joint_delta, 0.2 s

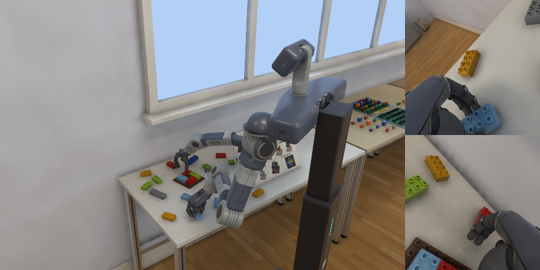R joints -16 50 5 27 -21 -43 28, 687 -78 823, -2 1 -100, 99 -11 -2, 49, tips 16 16 125, 23 80 125, 7 80 125, -10 40 66, -21 39 60. L joints 56 22 -106 90 -14 -93 104, 404 172 801, 0 0 -100, -58 -81 0, 25, tips 15 -25 124, 24 -66 125, 7 -66 125, -10 -43 56, -22 -41 51. Torso joints 675. Base. Camera -416 1264 1917, 52 -72 -46, -82 -58 -1

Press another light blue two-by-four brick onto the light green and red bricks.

R488457502641517419465498t501501500i500500500m500500500r500500500l500500500 L506500493504499498502485t503468488i498517495m499516493r500500500l500500500 B500500500
